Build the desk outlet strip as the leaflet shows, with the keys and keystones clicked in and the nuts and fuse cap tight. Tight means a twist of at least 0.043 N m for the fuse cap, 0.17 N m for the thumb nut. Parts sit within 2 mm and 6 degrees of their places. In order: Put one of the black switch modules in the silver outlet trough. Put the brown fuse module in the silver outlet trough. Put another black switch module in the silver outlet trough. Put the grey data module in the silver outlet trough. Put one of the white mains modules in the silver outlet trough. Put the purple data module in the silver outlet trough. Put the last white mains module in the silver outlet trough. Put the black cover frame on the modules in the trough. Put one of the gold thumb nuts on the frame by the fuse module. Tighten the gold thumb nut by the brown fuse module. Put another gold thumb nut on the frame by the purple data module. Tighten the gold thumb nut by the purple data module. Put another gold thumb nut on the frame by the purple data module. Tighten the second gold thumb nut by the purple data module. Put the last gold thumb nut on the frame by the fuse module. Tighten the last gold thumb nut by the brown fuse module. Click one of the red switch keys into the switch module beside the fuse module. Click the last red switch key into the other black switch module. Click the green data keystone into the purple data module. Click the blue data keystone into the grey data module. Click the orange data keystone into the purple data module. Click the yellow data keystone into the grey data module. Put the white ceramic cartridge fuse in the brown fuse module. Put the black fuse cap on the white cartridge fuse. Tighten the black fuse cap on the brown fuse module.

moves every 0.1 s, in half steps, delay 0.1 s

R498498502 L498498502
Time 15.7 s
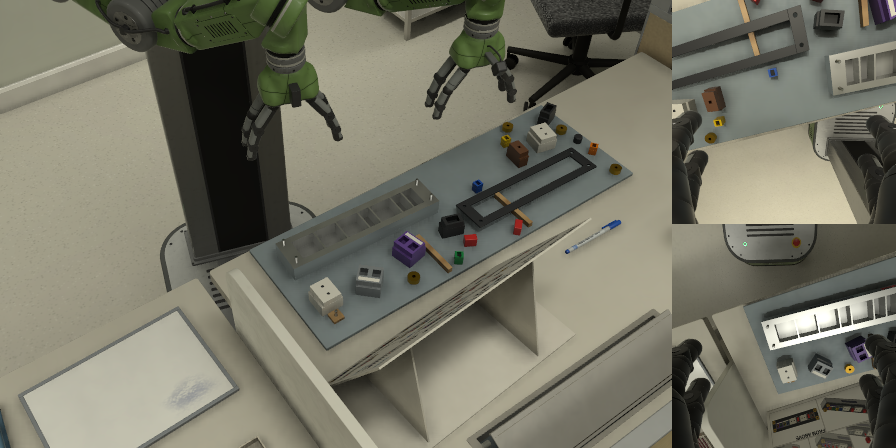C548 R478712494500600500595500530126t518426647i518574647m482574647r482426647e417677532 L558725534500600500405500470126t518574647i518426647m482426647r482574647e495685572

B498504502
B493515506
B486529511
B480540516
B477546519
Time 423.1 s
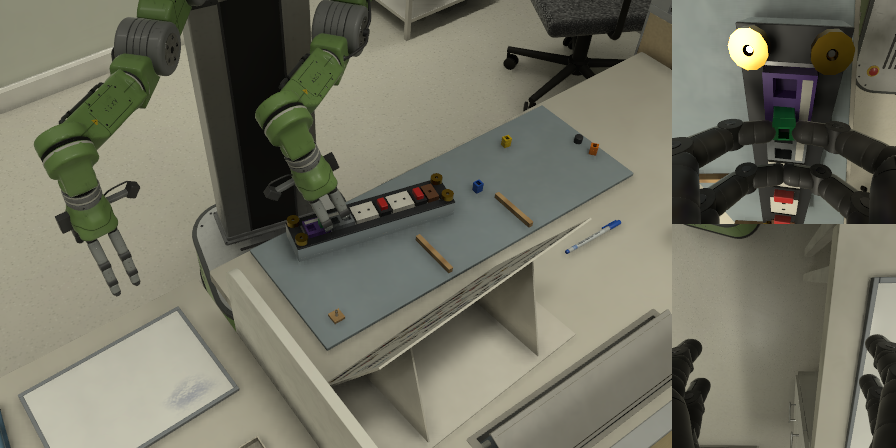C548 R394757468500600500560500420126t518426647i518574647m482574647r482426647e412700543 L494763497530595501464510593011t519513630i518486630m482494630r482506630e499709569

L498498500508500492500
L498496500513500487500
L497496497516500483500
L497498497516500483500
L497498497514500483500
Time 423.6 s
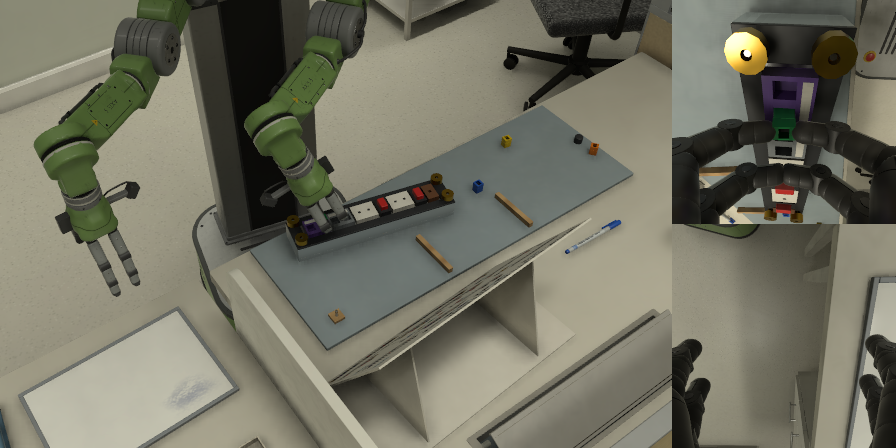C548 R394757468500600500559500420126t518426647i518574647m482574647r482426647e412700543 L493763496540591511465504594011t519513630i518486630m482494630r482506630e494705561

L498500500511500488500
L500504502i500512494
L502508502
L501510504
L502508502
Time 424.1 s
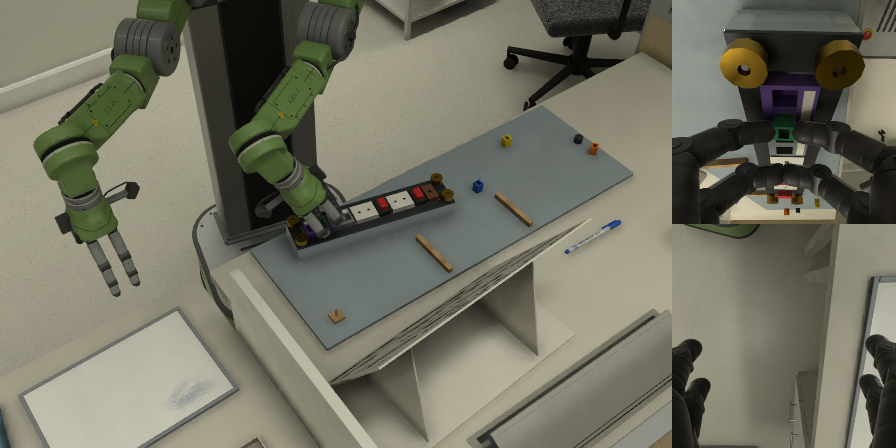C548 R394757468500600500560500420126t518426647i518574647m482574647r482426647e412700543 L493764496546587516465501594011t519513630i518486630m482494630r482506630e492703558

hold
hold
hold
hold
Lt500497499i500506497m500506497r500494497
L500500502500500498500t500499500i500501500m500501500r500499500
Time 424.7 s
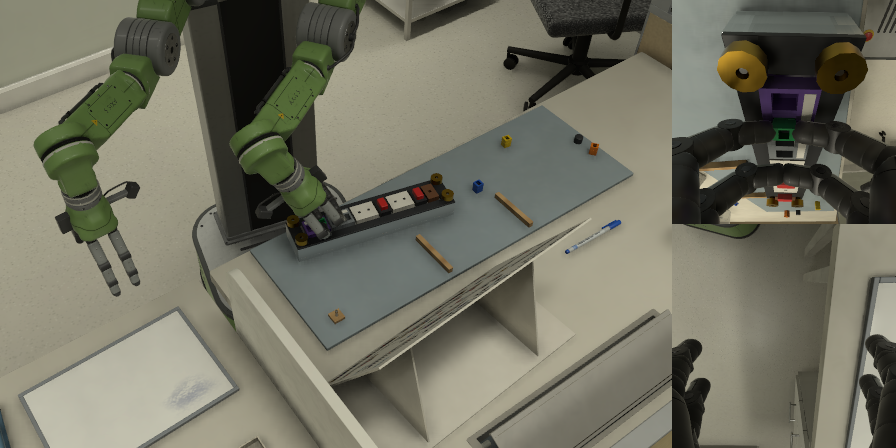C548 R394757468500600500560500420126t518426647i518574647m482574647r482426647e412700543 L493765496546588516465501594011t519513630i518486630m482494630r482506630e492703558

Lt500501500i500499500m500499500r500501500
L501496504t500502500i500498500m500498500r500502500
L511482507500504500500t500502500i500498500m500498500r500502500
L528468512500510502500t500500499i500501500m500500499r500500499
L566474525499524504500t500505500i500496500m500494500r500506500
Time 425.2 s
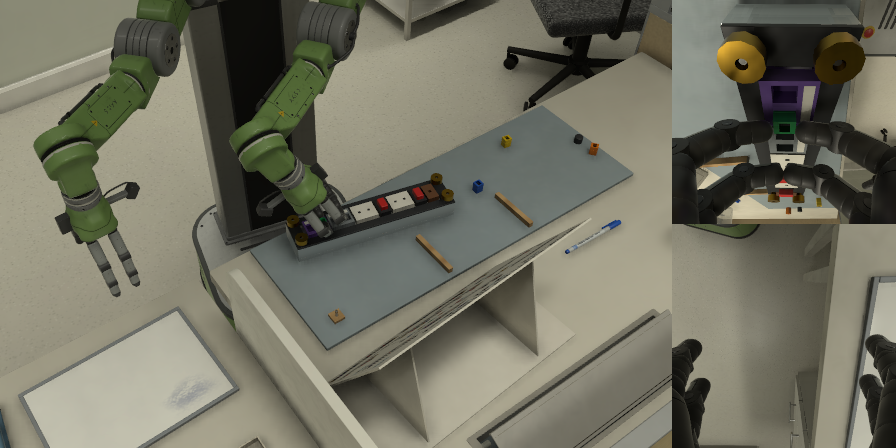C548 R394758468500600500560500420126t518426647i518574647m482574647r482426647e412700543 L495762497546587515468501595016t519515630i518484630m482492631r482508631e493703560

L602490539499540504500i500495500m500489500r500511500
L623498546501554504500t500504501i500496500
L625500547501562506500i500499500
L623502544501568506500
L620502541503572505500
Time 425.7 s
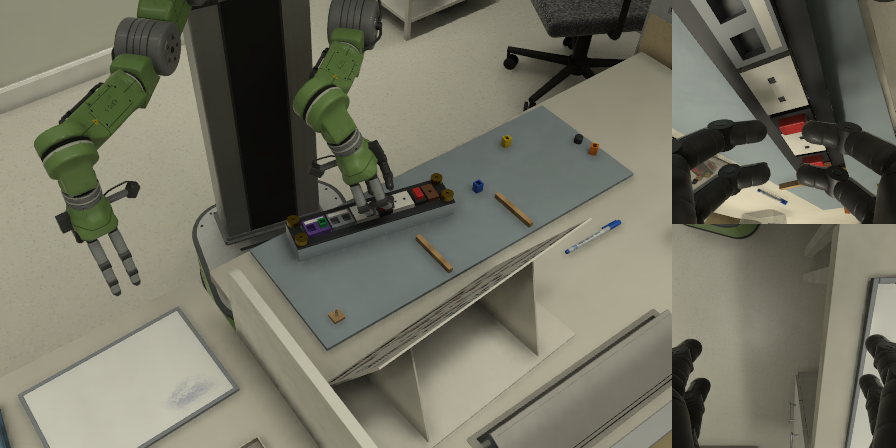C548 R394757468500600500560500420126t518426647i518574647m482574647r482426647e412700543 L521760505543590496509501600024t519520630i518480630m482482631r482518631e505714580

L618500541503574505500m500499500r500501500
L616500542503574505500
L617500545503574505500
L621502546505572503500
L619510545506564501500
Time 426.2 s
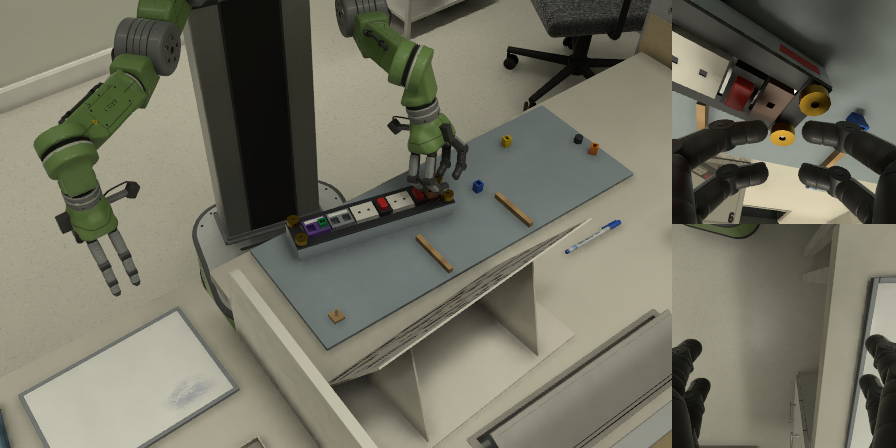C548 R394757468500600500559500420126t518426647i518574647m482574647r482426647e412700543 L550761515527593475567501574023t519520631i518481630m482481631r482519631e509720601

L609522543504554501500
L573536529502536500500
L537542517502520498500
L509530506
L501512504
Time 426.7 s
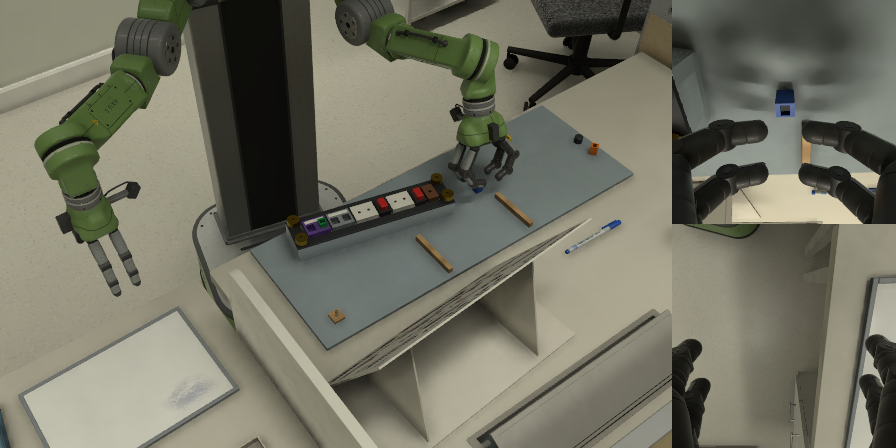C548 R394757468500600500560500420126t518426647i518574647m482574647r482426647e412700543 L569769523516594470589500546023t519520631i518481630m482481631r482520631e511723600

hold
L500498502500500500500
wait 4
L500500500
hold
L500500500
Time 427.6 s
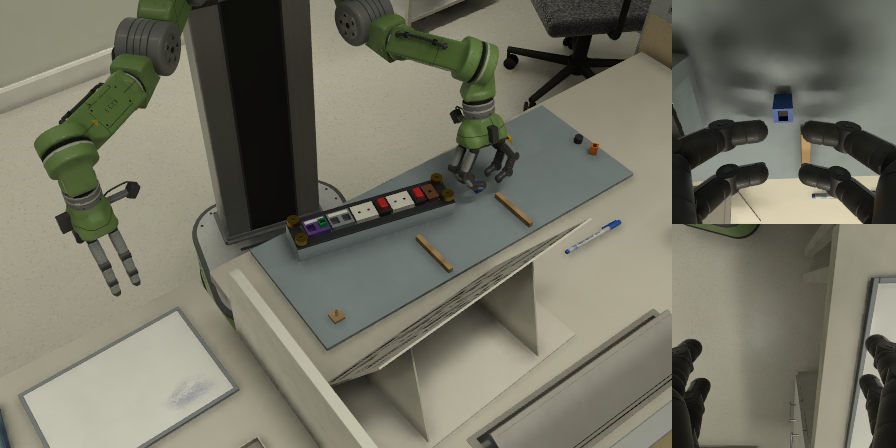C548 R394757468500600500560500420126t518426647i518574647m482574647r482426647e412700543 L569769523516594470589500546023t519520631i518481630m482481631r482520631e511723600

hold
hold
L500506500500492500500
L500514500498486500500
L500516500498488500500
L500516502
